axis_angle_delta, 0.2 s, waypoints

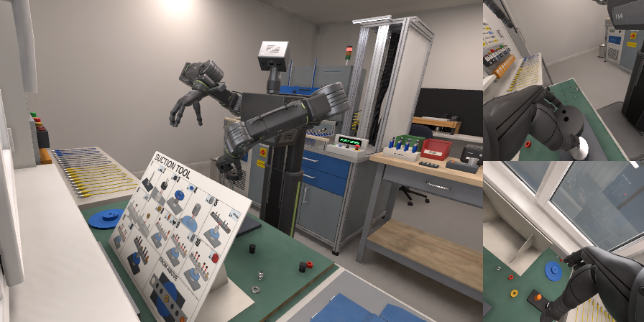R 540 49 1150, 0 0 -100, 100 0 0, 81, tips 13 -10 103, 18 89 104, 3 89 105, -11 90 102, -24 88 86. L 445 197 993, -42 -3 -91, -8 100 0, 33, tips 12 -9 104, 12 -71 105, 5 -38 53, -9 -36 47, -18 -35 43. Base. Camera 1001 812 1273, -67 -70 -27, -74 67 8

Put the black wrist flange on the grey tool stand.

right position: 0.0 0.0 0.0; rotation: 0.96 -0.27 0.12 0.1
left position: 0.0 0.1 -0.4; rotation: 0.76 -0.31 -0.57 0.1; gripper: 1.8; thumb: 0.3 -2.9 -0.6; index: 0.4 3.0 -0.7; middle: 0.0 0.0 0.0; ring: 0.0 0.0 0.0; little: 0.0 0.0 0.0
base: 0.0 0.0 0.0
